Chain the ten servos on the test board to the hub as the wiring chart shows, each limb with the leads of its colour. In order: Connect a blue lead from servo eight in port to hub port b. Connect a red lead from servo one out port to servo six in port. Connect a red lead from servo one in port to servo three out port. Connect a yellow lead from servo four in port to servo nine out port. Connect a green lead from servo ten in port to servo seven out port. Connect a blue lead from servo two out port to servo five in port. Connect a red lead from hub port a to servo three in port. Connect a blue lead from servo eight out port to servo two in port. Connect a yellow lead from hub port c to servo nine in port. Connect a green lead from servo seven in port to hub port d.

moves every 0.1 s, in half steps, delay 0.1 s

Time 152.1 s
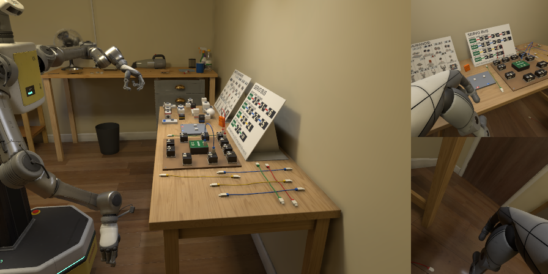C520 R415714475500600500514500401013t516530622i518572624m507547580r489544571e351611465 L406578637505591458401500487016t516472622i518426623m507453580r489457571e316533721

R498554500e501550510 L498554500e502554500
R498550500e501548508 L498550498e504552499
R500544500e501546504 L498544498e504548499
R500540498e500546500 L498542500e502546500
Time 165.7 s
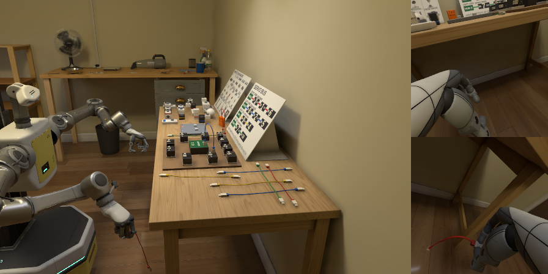C520 R428681475501600500588499452001t518539622i519562623m507549568r489546560e344622421 L406668637505591458401500487016t516472622i518426623m507453580r489457571e317623721

R499388508500496500500t502521491
R499386506500496502500t502521491
R499386506500496502500t502521491
R499386506t502521491
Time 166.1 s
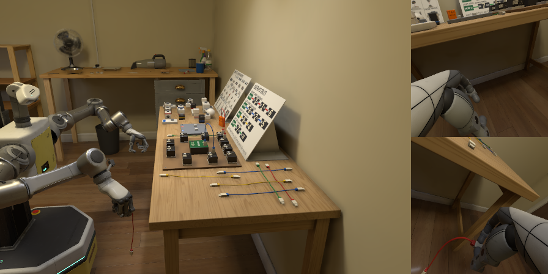C520 R428658476501600500589500454001t518539622i519562623m507549568r489546560e343612422 L406668637505591458401500487016t516472622i518426623m507453580r489457571e317622721

R497386508500496500500t502521491
R497392508t502521491
R499402506500496500500t502521491
R499418504t502521491
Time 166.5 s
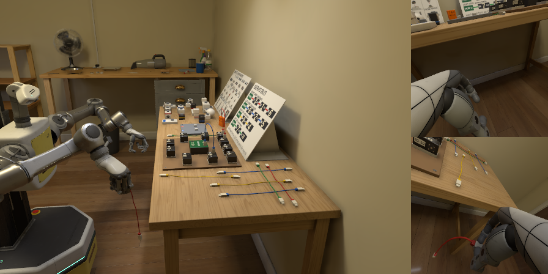C520 R428635478500600500590500456001t518539622i519562623m507549568r489546560e345606424 L406668637505591458401500487016t516472622i518426623m507453580r489457571e317622721

R499434504500498500500t502521491
R499452504500498500500t502521491
R498468502t502521491
R498484500t502521491
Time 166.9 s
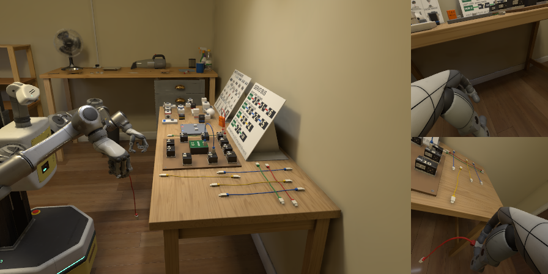C520 R428621478500600500591500458001t518539622i519562623m507549568r489546560e350604426 L406668637505591458401500487016t516472622i518426623m507453580r489457571e317622721

Rt502521491
Rt502521491
Rt502521491
Rt502521491
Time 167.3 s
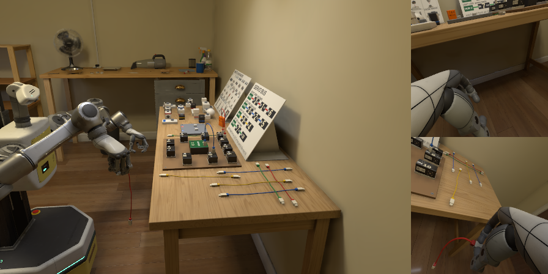C520 R428619478500600500591500458001t518539622i519562623m507549568r489546560e350604427 L406668637505591458401500487016t516472622i518426623m507453580r489457571e317622721

R498496502t502521491e502494502 L498496500
R498490502t502521491e500486502 L498490500
R498482500t502521491e500484500 L498482500e502488500
R498476500t502521491e502480500 L500476500e502480500
